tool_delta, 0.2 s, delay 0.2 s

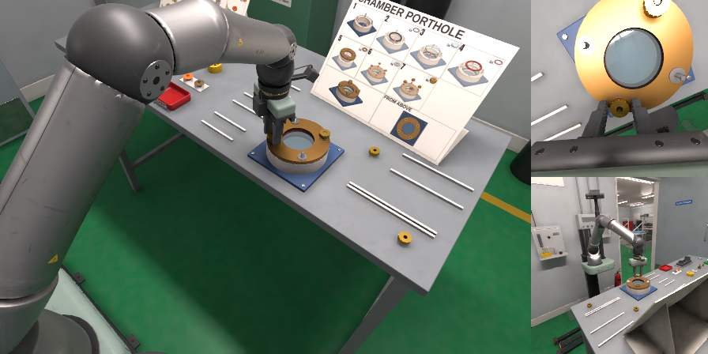R 29 546 603, 1 100 0, 46 0 -89, 34. Base. Camera 621, 2 76 65, 100 -2 0

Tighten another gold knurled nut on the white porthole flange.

R500500500500500503500 B500500500
